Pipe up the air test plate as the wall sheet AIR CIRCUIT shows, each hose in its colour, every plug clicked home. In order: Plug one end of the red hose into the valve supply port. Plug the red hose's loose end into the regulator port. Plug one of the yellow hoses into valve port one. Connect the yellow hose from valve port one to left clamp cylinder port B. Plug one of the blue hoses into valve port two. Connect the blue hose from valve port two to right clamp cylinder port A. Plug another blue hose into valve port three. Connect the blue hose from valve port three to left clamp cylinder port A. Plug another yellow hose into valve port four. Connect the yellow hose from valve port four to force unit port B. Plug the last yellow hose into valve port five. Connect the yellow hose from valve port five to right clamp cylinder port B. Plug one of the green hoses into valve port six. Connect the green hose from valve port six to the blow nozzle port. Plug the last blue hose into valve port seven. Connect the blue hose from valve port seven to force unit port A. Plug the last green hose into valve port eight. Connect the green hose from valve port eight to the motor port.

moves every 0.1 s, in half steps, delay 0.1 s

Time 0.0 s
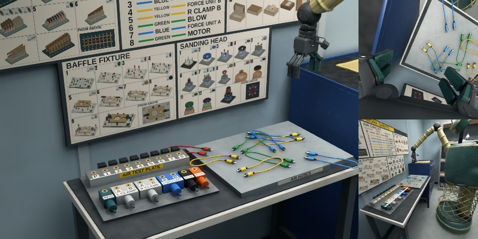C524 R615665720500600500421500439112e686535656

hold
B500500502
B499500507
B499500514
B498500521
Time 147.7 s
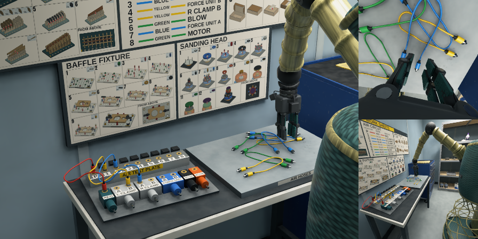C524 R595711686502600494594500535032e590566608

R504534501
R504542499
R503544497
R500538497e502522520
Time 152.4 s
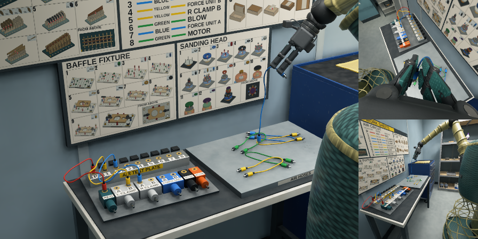C524 R576640672436576490513524596012e675541591

R408492486509472521500
R408494486508474523500
R408498486507476524500
R411500486507476527500
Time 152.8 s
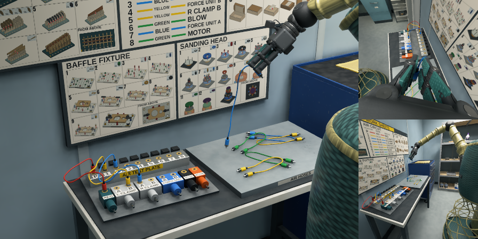C524 R556639668427566480489517598012e676550604

R415502487505478528500
R420502489502482531500
R424502487501484533500
R431502486498486532500
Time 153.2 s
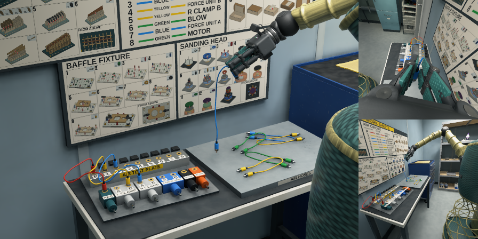C524 R539639665419550470471510595012e676564618

R435500487498488532500
R438502490497490531500
R442506489495492530500
R446506488494494528500
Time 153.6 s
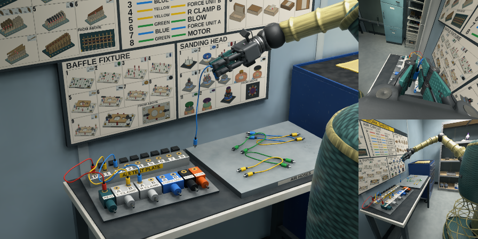C524 R525639663413531462462504592012e674580630

R451506486494498525500
R456508486495498521500e492566538
R462508487495498518500e489558532
R466510491495500515500
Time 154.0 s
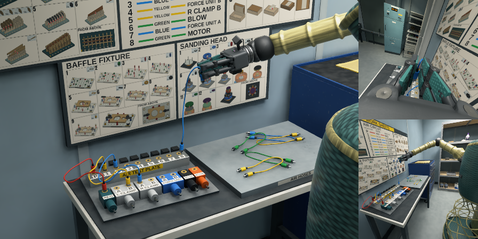C524 R516640660410515459459501591012e672593638

R470510490497500511500
R475508488498500507500
R479506490499500504500
R483506491
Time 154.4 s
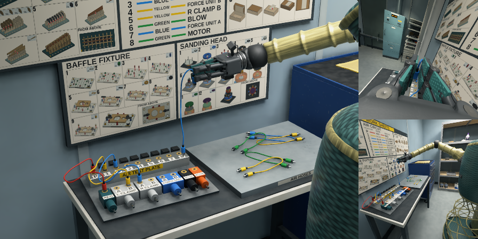C524 R510641658409509459458500591012e668598641

R487504496
R493502496
R496500496
hold
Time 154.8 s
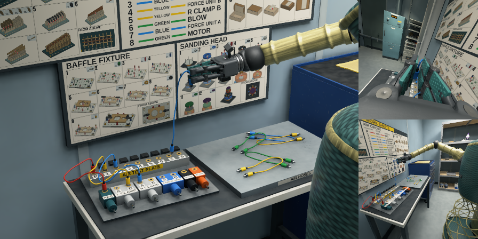C524 R508642658409509459459500591012e667598642

hold
hold
hold
hold
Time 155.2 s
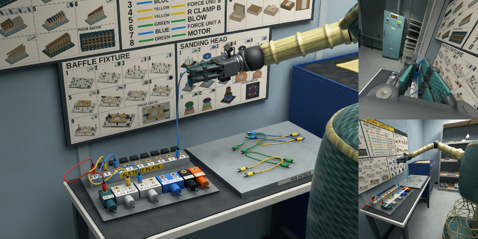C524 R508642658409509459459500591012e667598642

hold
hold
hold
hold
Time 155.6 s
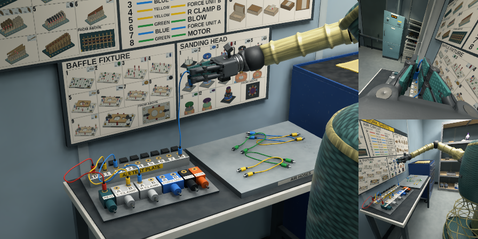C524 R508642658409509459459500591012e667598642

hold
hold
hold
hold
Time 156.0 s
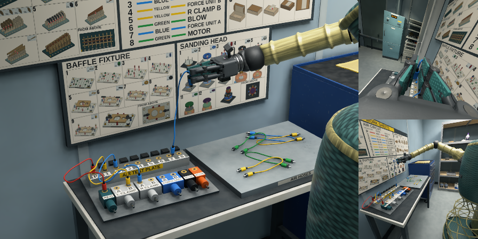C524 R508642658409509459459500591012e667598642

hold
hold
hold
hold
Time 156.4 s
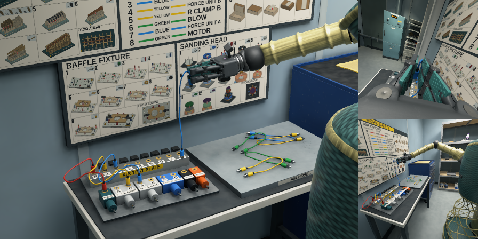C524 R508642658409509459459500591012e667598642

hold
hold
hold
hold
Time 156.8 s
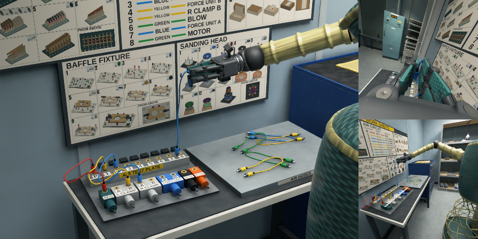C524 R508642658409509459459500591012e667598642

R500502492
R503506483
R506514480
R506524480
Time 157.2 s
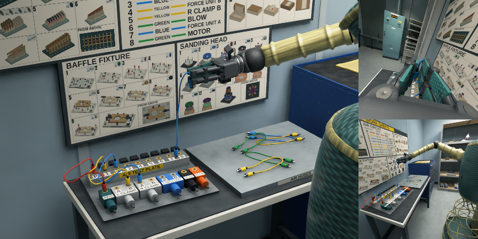C524 R509644655409509459459500591012e668599642

R503536480
R498546477
R486550474
R474552470
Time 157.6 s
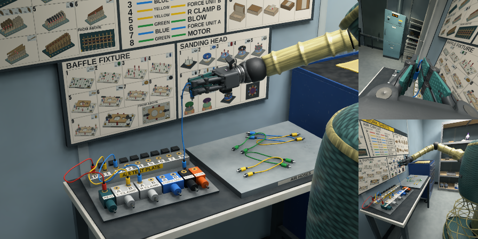C524 R508653651409509459459500591012e668604644

R457550467
R443546466
R430544468
R423542466
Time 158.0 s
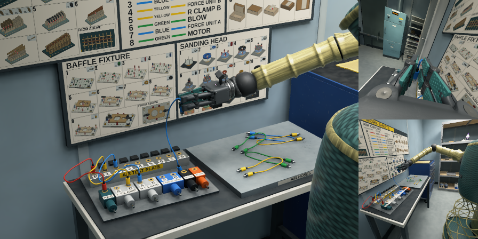C524 R496664643410509458458500591012e657611647

R419542465
R417544466
R416548467
R414552469
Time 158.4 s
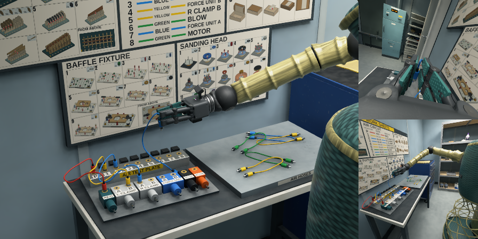C524 R478674636410509458458500591012e639619650

R418552476
R424554487
R432556507
R440558527
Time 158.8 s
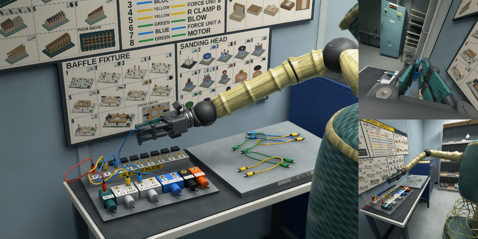C524 R462686633410509458458500591012e622629650

R454558544
R464558554
R475554555
R482550548
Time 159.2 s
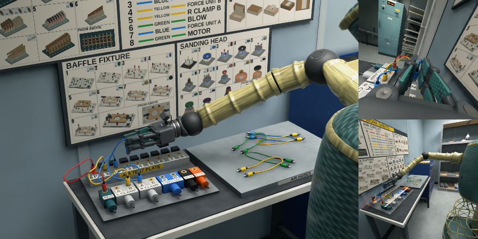C524 R453698644410509458458500591012e610637648

R488540537
R494528523
R497518511
R498512507
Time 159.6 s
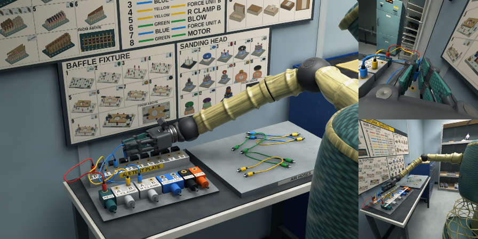C524 R451705650409509458458500591012e605642647

hold
hold
hold
hold
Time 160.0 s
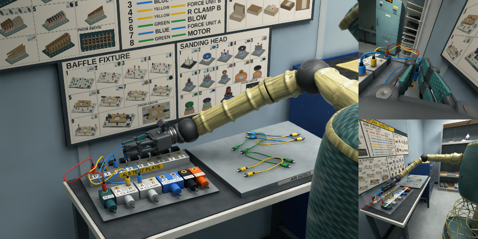C524 R451706650409509459459500591012e605643647

hold
R500500500
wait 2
R500500500
R500508500
R501516501
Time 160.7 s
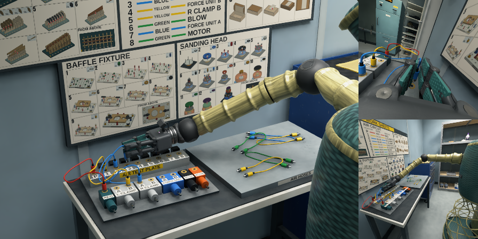C524 R451706650409509459458500591012e605643647

R500518500
R500516500
R503514500
R504512501
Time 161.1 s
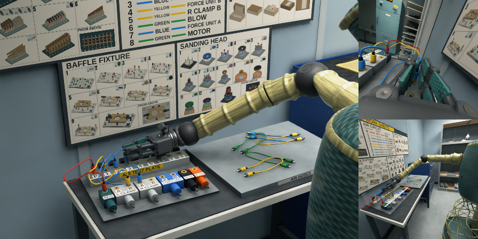C524 R451709650409508459458500591012e604646647

R504516501
R504520501
R503524500503500494500
R503526500504500490500
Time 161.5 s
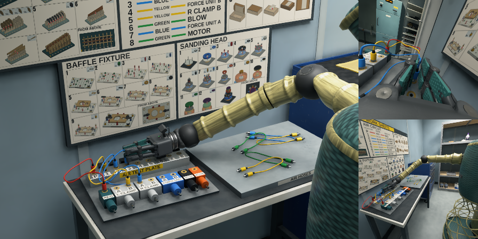C524 R452711650409507459458499591012e604647647

hold
R501516501
R501508501
R500500500
